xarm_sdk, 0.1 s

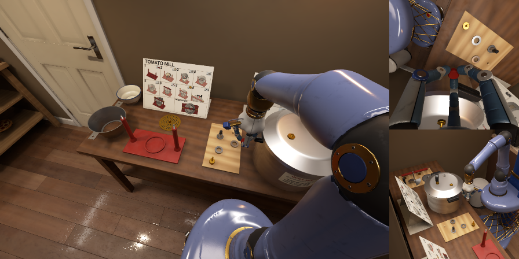R 404 62 229, 0 0 -100, 100 -2 0, 17, tips 0 -17 146, 13 7 146, -15 8 146. Base. Camera 14 168 734, 62 14 -78, 22 -98 0
arm.set_servo_cartesian([404.3, 62.3, 229.5, 179.8, 0.1, 88.7])
arm.set_gripper_position(100)
arm.move_thumb(0.0, -16.8, 146.1)
arm.move_index(13.1, 7.5, 146.2)
arm.move_middle(-14.8, 8.4, 145.9)
base.move(0.0, 0.0, 0.0)

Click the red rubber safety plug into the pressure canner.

arm.set_servo_cartesian([404.5, 41.6, 259.5, 180.0, 0.1, 90.9])
arm.set_gripper_position(11)
arm.move_thumb(0.0, -8.1, 142.2)
arm.move_index(2.3, 1.2, 140.4)
arm.move_middle(-4.0, 2.2, 140.2)
base.move(0.0, -0.1, 0.0)
